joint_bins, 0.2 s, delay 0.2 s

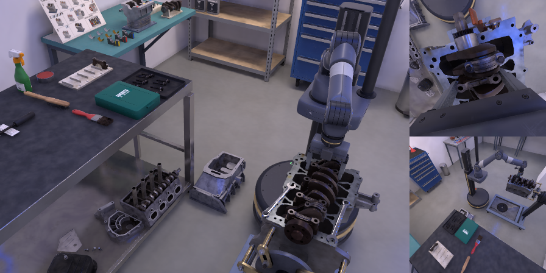R joints -14 60 38 0 82 12, 670 158 989, 0 0 -100, -5 100 0, 95. Torso joints 530. Base. Camera 1743 313 1864, -70 -40 -60, -51 86 2

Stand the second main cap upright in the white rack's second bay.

128 127 126 128 130 128 196 128 128 128 128
